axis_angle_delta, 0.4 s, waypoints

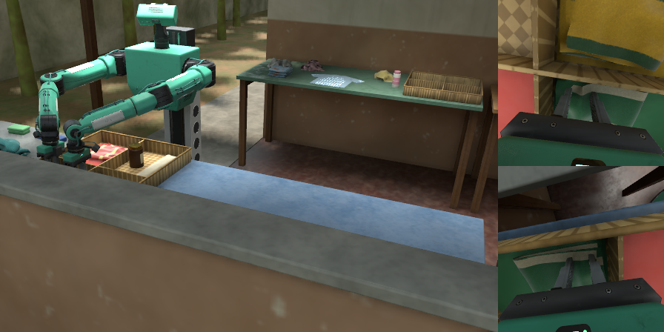R 761 -119 23, 9 0 -100, -100 1 -9, 28. L 766 29 24, 0 0 -100, 100 -2 0, 34. Base. Camera 2147 1338 903, -84 -34 -41, -39 92 2

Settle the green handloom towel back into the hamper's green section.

right position: 0.1 0.0 -0.2
left position: 0.0 0.0 -0.2
base: 0.0 0.0 0.0
